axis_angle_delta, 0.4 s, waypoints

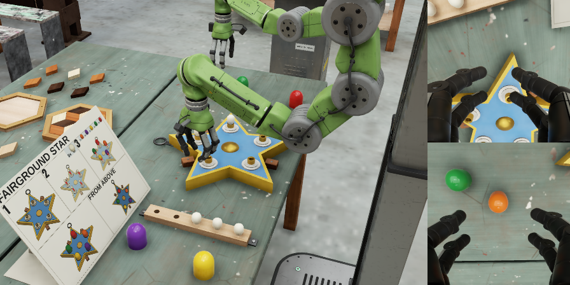R 559 -388 176, 0 0 -100, 0 100 0, 82, tips 18 -49 147, 18 49 147, -18 49 147, -18 -49 147. L 441 171 153, 0 -1 -100, 96 -28 0, 30, tips 19 23 147, 18 -23 146, -18 -23 146, -18 23 146. Base. Camera 30 1187 941, 28 -77 -57, -94 -34 0

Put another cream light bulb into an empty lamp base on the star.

right position: 0.0 0.0 0.0; rotation: -0.76 -0.65 0.00 0.1; gripper: 8.2; thumb: 0.0 0.0 0.0; index: 0.0 0.1 0.0; middle: 0.0 0.1 0.0; ring: 0.0 -0.1 0.0
left position: -2.5 7.2 -0.4; rotation: 0.00 0.00 1.00 45.0; gripper: 2.5; thumb: 0.0 -0.4 -0.1; index: 0.0 0.6 -0.1; middle: 0.0 0.6 -0.1; ring: 0.0 -0.5 -0.2
base: 0.0 0.0 0.0
